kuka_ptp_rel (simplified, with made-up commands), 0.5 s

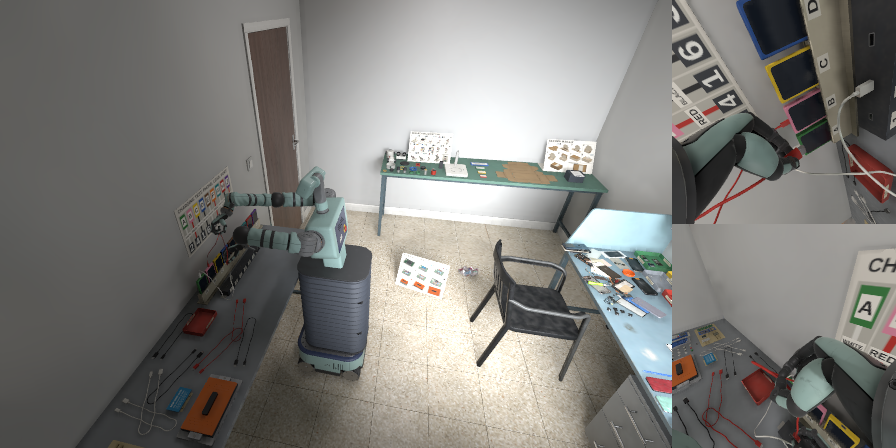R joints 102 6 -41 52 100 -74 72, 525 249 1169, -38 60 -70, 88 46 -8, 0, tips 15 32 90, 16 43 91, 6 37 54. L joints 107 39 -113 105 92 -131 111, 539 220 971, 9 91 -41, -99 11 2, 2, tips 13 -31 104, 15 -46 105, 3 -44 105. Torso joints 236. Base. Camera -360 1462 2147, 18 -81 -55, -98 -22 -1

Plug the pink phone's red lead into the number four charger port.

R: PTP_REL {A1 -10.93, A2 18.04, A3 -3.56, A4 26.84, A5 -9.04, A6 -1.40, A7 22.30}
R: GRIP(0.3)
L: PTP_REL {A1 -0.62, A2 -19.59, A3 5.49, A4 -22.41, A5 7.18, A6 -0.08, A7 -7.72}
L: GRIP(0.0)
